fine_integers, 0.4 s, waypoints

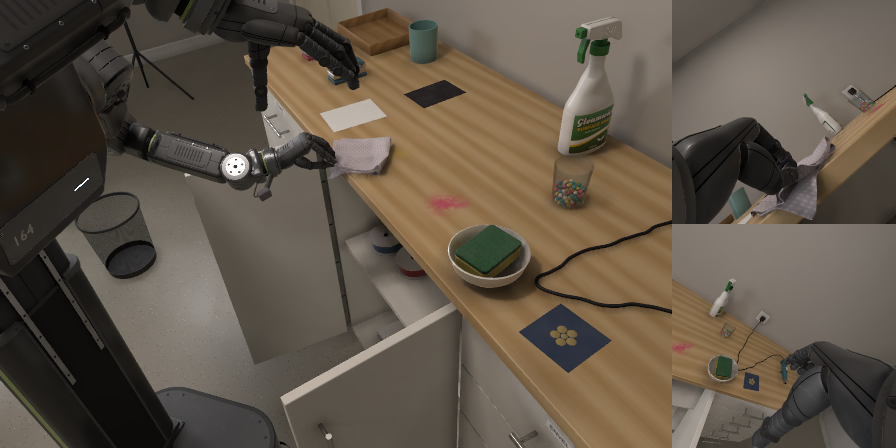R 521 63 1303, 16 8 -98, 89 43 17, 81, tips 13 -10 103, 18 89 104, 3 90 105, -11 90 102, -24 88 86. L 336 485 910, 71 46 -53, -45 -29 -85, 0, tips 13 -28 104, 18 -37 104, 3 -37 105, -11 -38 102, -23 -40 91. Camera 773 -417 1562, -35 69 -64, 93 35 -13
52130,6314,130292,16172,25744,2260,8060,1255,-1045,10326,1773,8907,10424,333,8967,10526,-1053,8998,10215,-2365,8789,8573,33582,48482,91026,-19267,10459,-5790,0,1310,-2813,10381,1757,-3730,10381,292,-3749,10538,-1060,-3786,10173,-2270,-4009,9125

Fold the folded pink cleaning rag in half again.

52130,6312,130294,16145,25743,2246,8060,1252,-1034,10330,1776,8898,10428,330,8961,10529,-1056,8989,10218,-2367,8783,8577,33323,48944,89739,-19268,10460,-5784,0,1381,-3456,10175,1696,-3399,10220,367,-3678,10422,-1058,-3929,10218,-2346,-4094,9123
